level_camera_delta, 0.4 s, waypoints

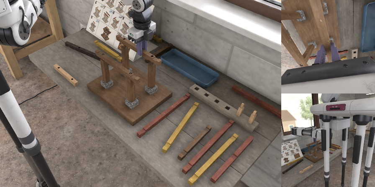R 1 701 933, 0 100 0, 72 0 69, 17. Base. Camera 925, -1 72 70, 100 1 0

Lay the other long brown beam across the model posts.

R500518500500500500483
